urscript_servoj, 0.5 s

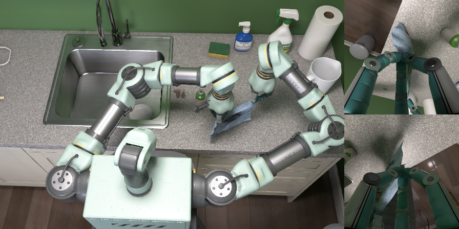R joints 100 66 -77 110 -133 142 -36, 418 -374 1129, 0 0 -100, -89 -45 0, 0, tips 0 -8 148, 5 6 147, -6 6 147. L joints 99 -23 -73 77 -131 128 112, 336 -236 1130, 0 -5 -100, 56 83 -4, 1, tips 0 8 147, 8 -4 147, -7 -5 147. Torso joints 408. Camera -235 -117 2169, 48 4 -88, 4 -100 -2
servoj([1.7456, 1.1480, -1.3380, 1.9172, -2.3294, 2.4700, -0.6214]) # right
rq_move(255) # right
set_thumb([0.000, -0.008, 0.148]) # right
set_index([0.005, 0.006, 0.147]) # right
set_middle([-0.006, 0.006, 0.147]) # right
servoj([1.7346, -0.4047, -1.2705, 1.3474, -2.2871, 2.2366, 1.9620]) # left
rq_move(253) # left
set_thumb([0.000, 0.008, 0.147]) # left
set_index([0.008, -0.004, 0.147]) # left
set_middle([-0.007, -0.005, 0.147]) # left
set_torso([0.408])

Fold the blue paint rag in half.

servoj([1.7684, 1.1019, -1.3784, 1.8719, -2.3012, 2.4260, -0.8358]) # right
rq_move(227) # right
set_thumb([0.000, 0.012, 0.136]) # right
set_index([-0.015, -0.008, 0.132]) # right
set_middle([0.014, -0.008, 0.131]) # right
servoj([1.7448, -0.4078, -1.2798, 1.3933, -2.2099, 2.1229, 2.3268]) # left
rq_move(230) # left
set_thumb([0.000, -0.010, 0.137]) # left
set_index([-0.016, 0.010, 0.131]) # left
set_middle([0.015, 0.008, 0.132]) # left
